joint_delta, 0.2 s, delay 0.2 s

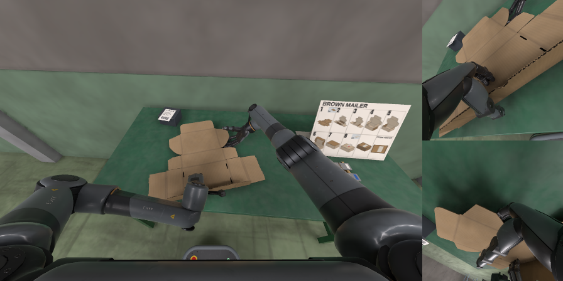R joints 61 17 -32 21 94 -77 83, 681 -79 78, -4 99 -10, 0 -10 -99, 96, tips 17 -13 122, 28 97 126, 6 107 125, -18 106 121. L joints 42 45 -94 125 6 -88 113, 386 50 28, -5 -1 -100, -98 -20 5, 68, tips 17 -5 123, 27 -89 125, 6 -89 124, -16 -89 121. Torso joints 765. Base. Head 0 49. Camera 128 0 667, 66 0 -75, 0 -100 0

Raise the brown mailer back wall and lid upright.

R500500501500499500500500t500500500i500500499m500500500r500500500 L497497498491498506501499t500501500i500500500m500500500r500500500 B500500500 E499500
